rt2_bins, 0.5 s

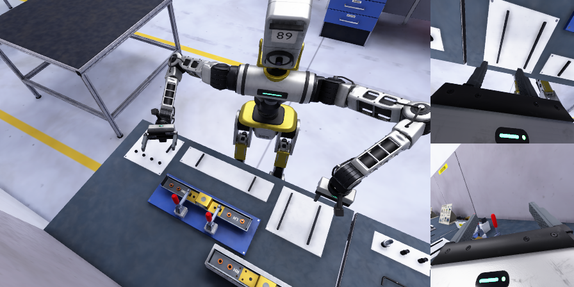R 384 -403 245, 94 27 21, 27 -96 2, 110. L 434 261 173, 0 0 -100, -25 -97 0, 61. Base. Camera 855 -2 1067, -54 -18 -82, -25 97 -5

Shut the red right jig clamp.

1 128 128 128 128 128 128 0 128 128 128 128 128 128 114 128 128 128
